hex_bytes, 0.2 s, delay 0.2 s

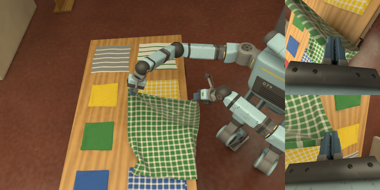R -169 1113 856, -42 89 -19, -90 -43 -2, 2. L 181 1112 794, -64 65 41, 77 59 26, 2. Camera 1433, -8 80 60, 100 10 0

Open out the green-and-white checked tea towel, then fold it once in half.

67F762982929785833F797FE9479AB7768AC742F82
